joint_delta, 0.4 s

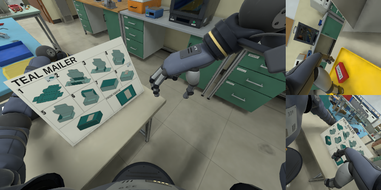R joints 88 43 -50 128 110 -84 9, 330 -70 241, 0 0 -100, 14 99 0, 66, tips 15 6 125, 23 87 125, 7 87 125, -10 40 66, -21 39 59. L joints 48 45 -23 74 74 -68 -63, 670 376 47, 40 13 -91, -50 86 -9, 84, tips 15 2 124, 24 -97 125, 6 -97 125, -10 -40 66, -21 -39 59. Torso joints 568. Base. Head 2 50. Camera 126 3 474, 64 3 -77, 4 -100 0

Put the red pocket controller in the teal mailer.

R500499499499499500500500t500500500i500500500m500500500r500500500l499500500 L479492498486496523480501t500500500i500500500m500500500r500500500l500500500 B500500500
